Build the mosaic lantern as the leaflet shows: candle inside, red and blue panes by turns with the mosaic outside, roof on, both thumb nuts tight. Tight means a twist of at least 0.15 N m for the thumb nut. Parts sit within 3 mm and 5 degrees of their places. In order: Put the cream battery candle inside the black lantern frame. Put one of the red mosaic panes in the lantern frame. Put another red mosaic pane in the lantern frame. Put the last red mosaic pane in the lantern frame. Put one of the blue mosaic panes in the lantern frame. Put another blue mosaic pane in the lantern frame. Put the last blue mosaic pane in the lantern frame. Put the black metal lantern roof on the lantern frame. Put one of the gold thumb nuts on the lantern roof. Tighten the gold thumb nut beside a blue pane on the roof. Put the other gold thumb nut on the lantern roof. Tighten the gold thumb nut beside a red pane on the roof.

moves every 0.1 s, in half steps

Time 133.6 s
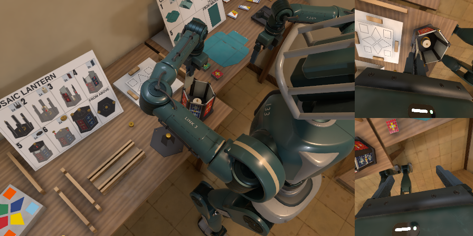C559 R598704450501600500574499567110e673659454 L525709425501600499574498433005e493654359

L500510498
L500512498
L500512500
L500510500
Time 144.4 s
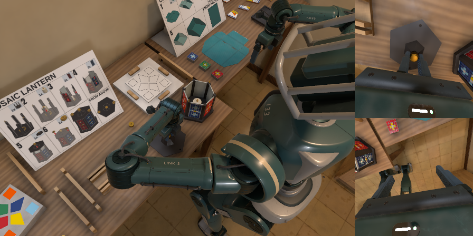C559 R598704450501600500575499567110e673659454 L507747377501600502565498576021e474669312

L500436502
L500430500500506500500
L498432498498514500500e500464490
L500436500500522500500e501464494
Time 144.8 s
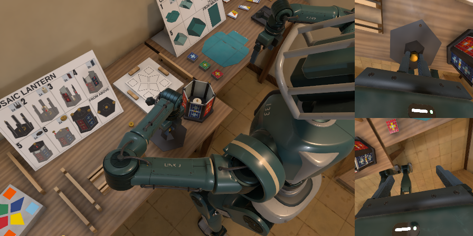C559 R598704450501600500575499567110e673659454 L507733377501600501569498572021e474662309

L504438501500528500500
L504438499500532500500
L502438498500532500500
L500440502500532500500
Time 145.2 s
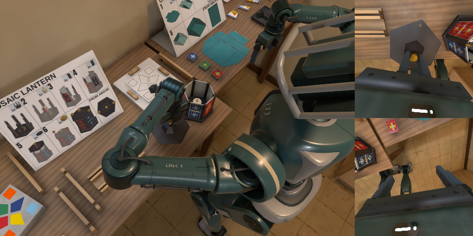C559 R598704450501600500574499567110e673659454 L508719376502600501584498554021e474656308

L501444506500530500500
L507456514500530500500
L516470522500532500500
L523482532500532500500
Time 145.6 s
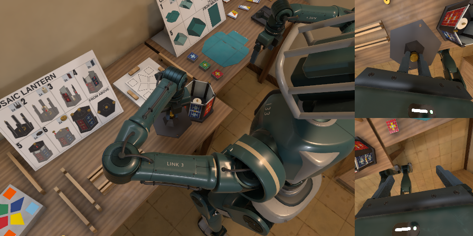C559 R598704450501600500575499567110e673659454 L509710379502600501595498532021e474653311

L530490540500530500500e506484553
L531494542500530500500
L530494542500530500500
L527494543502532500500
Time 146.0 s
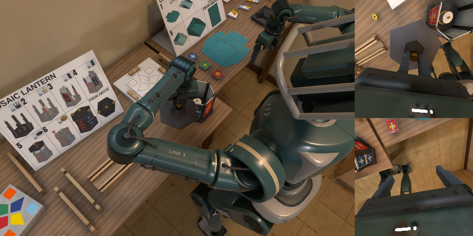C559 R598704450501600500575499567110e673659454 L516708387502600500600498509021e476651323

L525494543502532500500
L525494543500530500500
L528494539500530500500
L528494537500532500500
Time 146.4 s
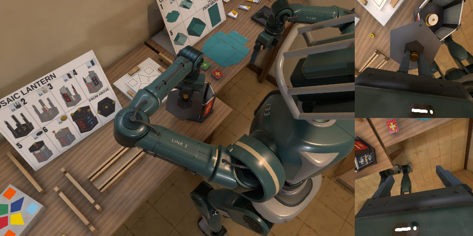C559 R598704450501600500575499567110e673659454 L522707396502600499599498485021e479650334

L526496539502532500500
L528496539502530500500
L530494542500530500500e521492544
L528494541500532500500
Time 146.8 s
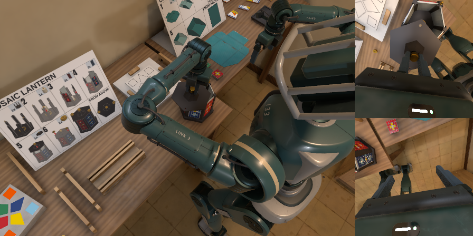C559 R598704450501600500575499567110e673659454 L528707404502600499592498461021e483650344

L526496541500532500500
L528494541500530500500
L530496540502530500500
L526506530502526500500
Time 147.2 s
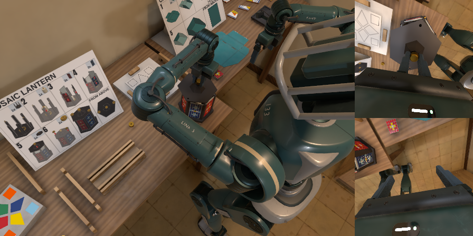C559 R598704450501600500575499567110e673659454 L534706412501600499580498440021e489651353

L520516521500518500500
L509520512500510500500
L502520502
L498512498
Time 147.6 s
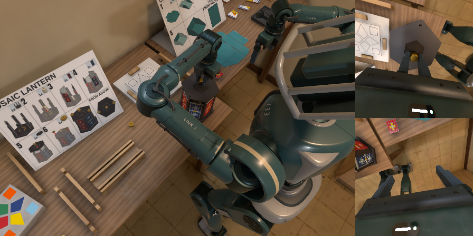C559 R598704450501600500574499567110e673659454 L536710415501600499574498433021e491653357

hold
L500498500
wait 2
L502500500
L502502500
L502506500
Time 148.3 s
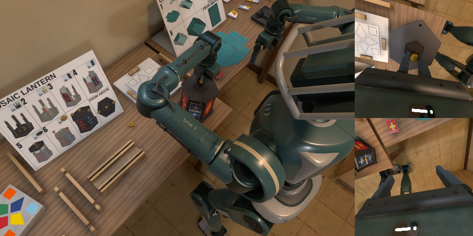C559 R598704450501600500575499567110e673659454 L536711415501600499574498433021e491654357

L500508500
L500508500
L500506500
L502504500
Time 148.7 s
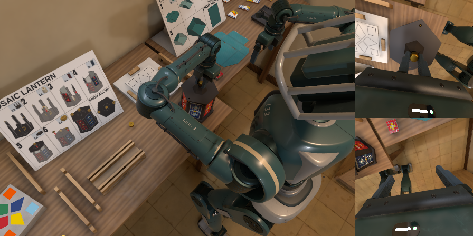C559 R598704450501600500575499567110e673659454 L536713415501600499574498433021e491655357

L502504500
hold
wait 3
L498498500
hold
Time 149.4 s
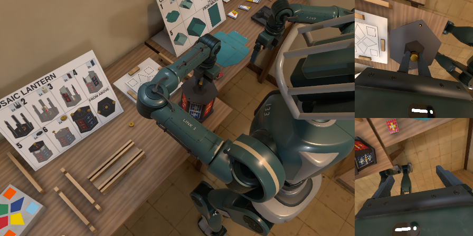C559 R598704450501600500575499567110e673659454 L536714415501600499574498433021e491655357

L498500500
L500502500
L500504500
L502506500
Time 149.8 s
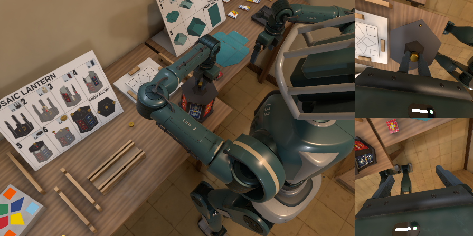C559 R598704450501600500575499567110e673659454 L536715415501600499574498433021e491656357

L502506500
L500504500
L498504500
L498508500
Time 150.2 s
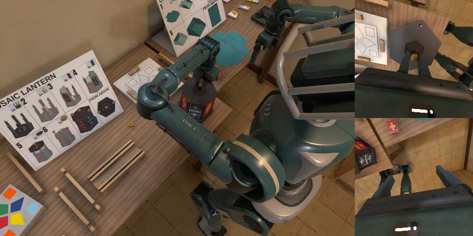C559 R598704450501600500575499567110e673659454 L536717415501600499574498433021e491657357

L500508498e500498500
L500508498e500498500
L500508500e500502500
R500500500 L500498500
